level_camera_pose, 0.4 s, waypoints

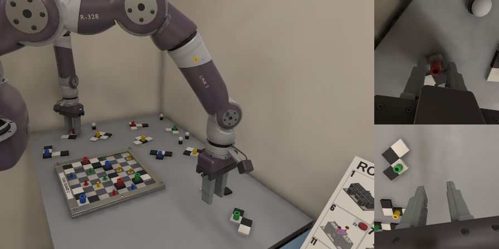R 95 417 546, 0 100 0, -73 0 -69, 34. L -470 509 1067, 0 100 0, 93 0 -36, 34. Base. Camera 533, 3 39 92, 100 -7 0
R524604387500600500427500431034 L382627517500600500593500464034 B500500500

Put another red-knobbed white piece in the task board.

R524604387500600500427500432034 L382627517500600500593500464000
